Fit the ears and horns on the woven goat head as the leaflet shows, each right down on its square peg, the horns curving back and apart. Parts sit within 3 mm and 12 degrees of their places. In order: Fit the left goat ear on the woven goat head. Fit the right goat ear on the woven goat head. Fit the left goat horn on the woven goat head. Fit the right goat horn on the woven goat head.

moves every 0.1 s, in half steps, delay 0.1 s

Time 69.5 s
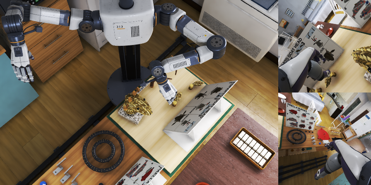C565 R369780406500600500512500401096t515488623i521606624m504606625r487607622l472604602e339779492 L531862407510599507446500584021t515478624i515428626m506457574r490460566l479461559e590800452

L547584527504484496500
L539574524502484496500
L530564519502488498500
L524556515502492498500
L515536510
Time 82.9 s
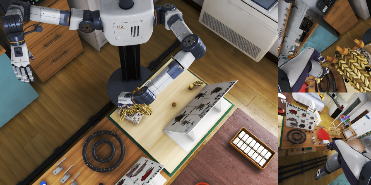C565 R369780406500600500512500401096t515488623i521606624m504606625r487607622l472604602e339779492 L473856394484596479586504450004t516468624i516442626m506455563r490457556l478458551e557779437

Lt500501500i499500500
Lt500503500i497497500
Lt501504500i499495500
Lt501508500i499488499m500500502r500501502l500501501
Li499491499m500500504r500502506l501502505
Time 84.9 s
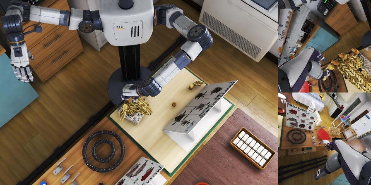C565 R369780406500600500512500401096t515488623i521606624m504606625r487607622l472604602e339779492 L482840398484596479586504450019t515477624i515430625m506457574r490460566l479461560e564771444

L600504528
L600518530
L595530533502502500500
L591536536502506498500e570536544
L586542542502510496500e565546543
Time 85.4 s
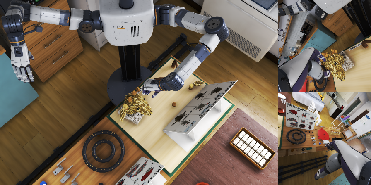C565 R369780406500600500512500401096t515488623i521606624m504606625r487607622l472604602e339780492 L506842406483596479586504449021t515479624i515428625m506457574r490460566l479461560e585773458

L582546549504516496500e559552541
L578548549504518496500e553554540
L576552549504518496500e549554542
L574554548502518496500
L576554547504516496500
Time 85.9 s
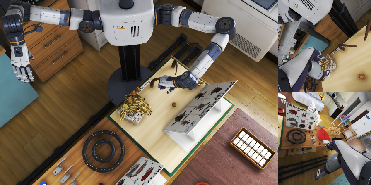C565 R369780406500600500512500401096t515488623i521606624m504606625r487607622l472604602e339779492 L530856420483597483578503437021t515479624i515428625m506457574r490460566l479461560e601786470

L576552549504516496500e534542546
L578554549502518496500e532546549
L578554549501518494500e528540549
L578554549503516494500e524542548
L576552547502516496500
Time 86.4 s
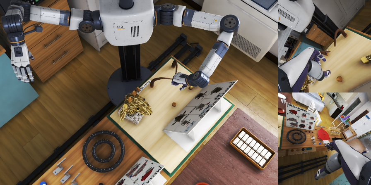C565 R369780406500600500512500401096t515488623i521606624m504606625r487607622l472604602e339779492 L549869432484598487568501427021t515479624i515428625m506457574r490460566l479461560e610798483

L576550547502516496500
L571548542502510496500
L562542533e511526539
L549538524
L538534518
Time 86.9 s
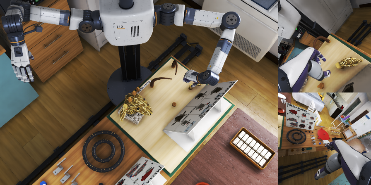C565 R369780406500600500512500401096t515488623i521606624m504606625r487607622l472604602e339779492 L569884445486598490560500420021t515479624i515428625m506457574r490460566l479461560e614806496

L523524509
hold
L502502500
L500500500
L500500500500502500500
L500510500
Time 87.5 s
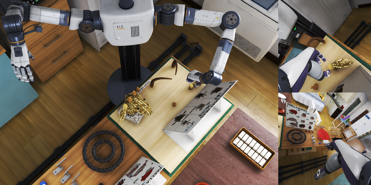C565 R369780406500600500512500401096t515488623i521606624m504606625r487607622l472604602e339779492 L574888446486598490560500420021t515479624i515428625m506457574r490460566l479461560e615808499

L500524498
L500532496
L502532496
L500528500
L500520502
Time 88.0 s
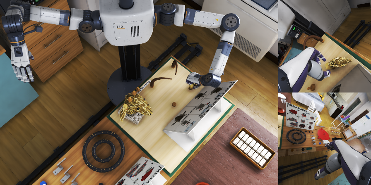C565 R369780406500600500512500401096t515488623i521606624m504606625r487607622l472604602e339779492 L574894446486598490559500419021t515479624i515428625m506457574r490460566l479461560e614809496

L500512502
hold
hold
Lt500497500i500502500
Lt500495500i500505500
Lt500495500
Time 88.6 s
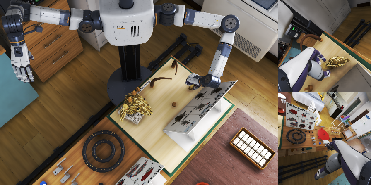C565 R369780406500600500512500401096t515488623i521606624m504606625r487607622l472604602e339779492 L574897446486598490559500419021t515479624i515428625m506457574r490460566l479461560e614809495

Lt500496500i500505500
Lt500496500i500505500
Lt500496500i500505500
Lt500496500i500505500
Lt500496500i500506500
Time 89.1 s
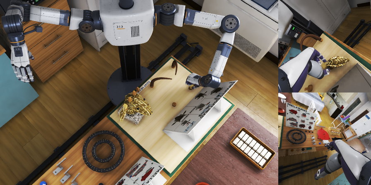C565 R369780406500600500512500401096t515488623i521606624m504606625r487607622l472604602e339779492 L574897446486598490559500419010t515471624i516436626m506457574r490460566l479461560e614809495

Lt500496500i500506500
Lt500496500i500501500
Lt500494498i501508497
Lt501485494i503517493m500500497r500500497l501500498
Lt503477491i505525489
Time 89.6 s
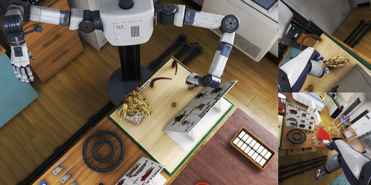C565 R369780406500600500512500401096t515488623i521606624m504606625r487607622l472604602e339779492 L574897446486598490559500419005t515468625i515439626m506457574r490460566l479461560e614809495

Lt503477491m500500497r500500497l501500497
Lm500500497r500500497l501500497
Lm500500497
Lm500500497r500500497l500500498
Lm500500497r500500497l500500498
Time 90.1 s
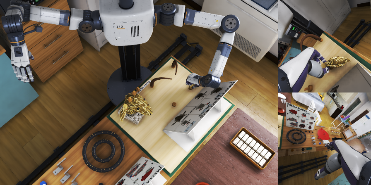C565 R369780406500600500512500401096t515488623i521606624m504606625r487607622l472604602e339779492 L574897446486598490559500419003t515467624i516441625m507456569r490460561l479461556e614809495

L500492500
L500482500m500500497r500499497l500499498
L500474500
L500468502m500500497l500499498
L498458500
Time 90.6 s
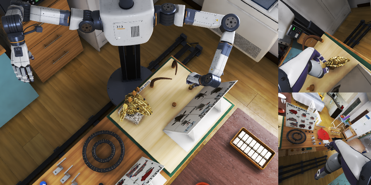C565 R369780406500600500512500401096t515488623i521606624m504606625r487607622l472604602e339779492 L574893446486598490559500419003t515467624i516441625m507456565r490459558l479460553e614809497

L496448500m500499498r500499499l500499499
L477442497502494498500
L450438490502490498500
L429436482502488498500r499498499
L419436477502486498500e492476467
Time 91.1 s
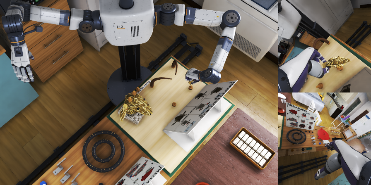C565 R369780406500600500512500401096t515488623i521606624m504606625r487607622l472604602e339779492 L570881446487599489562500421004t515467624i516441625m507455563r490459556l478459551e615807499

L413438476502488500500e489472455
L413440476502488500500e484472448
L414444474502488500500e482470446
L416448472500490500500
L412452472500490500500
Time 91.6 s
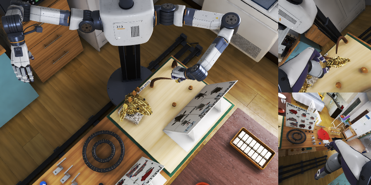C565 R369780406500600500512500401096t515488623i521606624m504606625r487607622l472604602e339779492 L546863439491599490571499430004t515467624i516441625m507455563r490457556l478459551e611799487

L408454471502490500500
L406456469502490500500
L408458471500488500500
L404462471500488500500e448460436
L402466471500488500500
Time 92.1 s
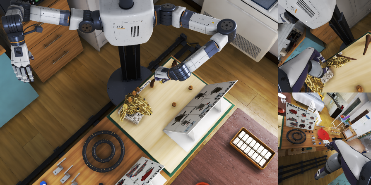C565 R369780406500600500512500401096t515488623i521606624m504606625r487607622l472604602e340779492 L521850431493599490577499437004t515467624i516441625m507455563r490457556l478459551e602791469

L404474473502488498500
L410486474502488500500
L425500479500488500500
L441510481500488500500
L460516487500492500500
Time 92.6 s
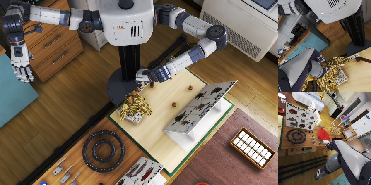C565 R369780406500600500512500401096t515488623i521606624m504606625r487607622l472604602e340779492 L497845424496600491584499446004t515467624i516441625m507455563r490457556l478459551e586783453

L473520491
L485516496500498500500
L496508498
hold
L500500500498500502500
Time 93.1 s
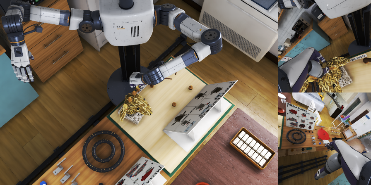C565 R369780406500600500512500401096t515488623i521606624m504606625r487607622l472604602e340779492 L490849422497600492586499449004t515467624i516441625m507455563r490457556l478459551e580784448

L500500500
L500500500500500500500
hold
L500500502498500502500
L500502502496498504500
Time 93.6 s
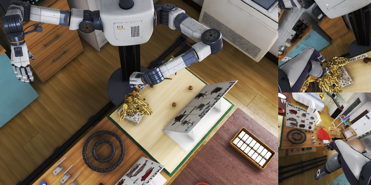C565 R369780406500600500512500401096t515488623i521606624m504606625r487607622l472604602e340779492 L490849422496600491586499449004t515467624i516441625m507455563r490457556l478459551e581784449

L500504504
L500504502500500502500
L500504500
L500504498
hold
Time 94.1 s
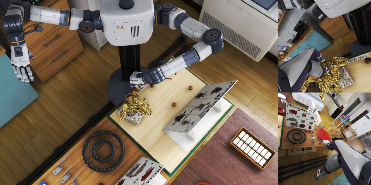C565 R369780406500600500512500401096t515488623i521606624m504606625r487607622l472604602e340779492 L490850422494599490586500450004t515467624i516441625m507455563r490457556l478459551e582785449

L500504500
hold
L498504500
L498504500
hold
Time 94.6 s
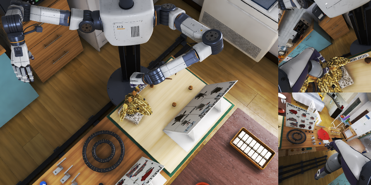C565 R369780406500600500512500401096t515488623i521606624m504606625r487607622l472604602e340779492 L490851422494599490586500450004t515467624i516441625m507455563r490457556l478459551e582785449

L500506502
L500510502
L500510500
L500510500
L500510500
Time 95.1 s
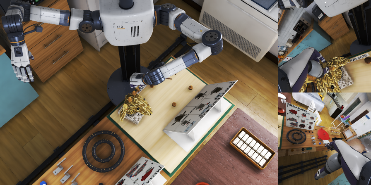C565 R369780406500600500512500401096t515488623i521606624m504606625r487607622l472604602e340779492 L490852422494599490586500450004t515467624i516441625m507455563r490457556l478459551e582786449

L500510500
L500508500
L500506500
L500506500
L500506500
